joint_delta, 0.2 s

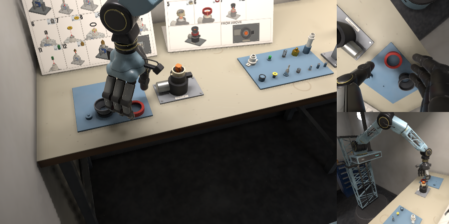R joints -1 63 37 87 -49 47 -77, 746 307 64, 1 -1 -100, -70 72 -1, 99, tips 0 -62 176, 30 59 178, 0 60 178, -30 60 178. Torso joints 654. Base. Camera 87 403 693, 66 -21 -73, -30 -95 0

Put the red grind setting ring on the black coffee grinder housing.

R499514495496497489499485t500509500i500491500m500491500r500491500 B500500500
